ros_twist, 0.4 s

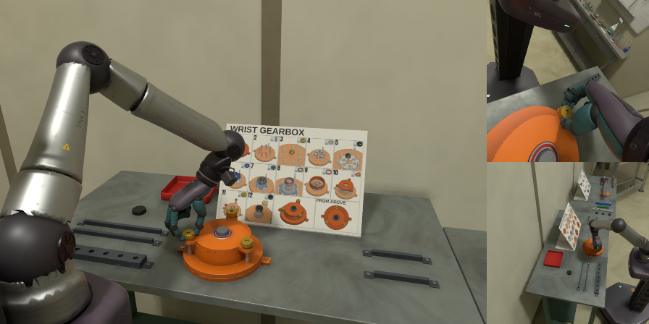R 429 -67 86, 0 0 -100, -56 83 0, 21, tips 12 28 124, 24 64 125, 7 65 124, -10 40 63, -21 39 57. Base. Camera -298 -445 586, 89 29 -36, 30 -95 -1

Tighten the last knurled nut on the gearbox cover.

twist: {linear: {x: 0.001, y: 0.000, z: 0.001}, angular: {x: 0.01, y: -0.01, z: -2.09}}
gripper: {position: 0.006}
thumb: {thumb_x: 0.003, thumb_y: 0.005, thumb_z: -0.001}
index: {index_x: -0.002, index_y: -0.003, index_z: -0.001}
middle: {middle_x: -0.001, middle_y: -0.005, middle_z: -0.001}
ring: {ring_x: 0.000, ring_y: 0.000, ring_z: -0.012}
little: {little_x: 0.001, little_y: 0.001, little_z: -0.007}
cmd_vel: {linear: {x: 0.000, y: 0.000}, angular: {z: 0.000}}
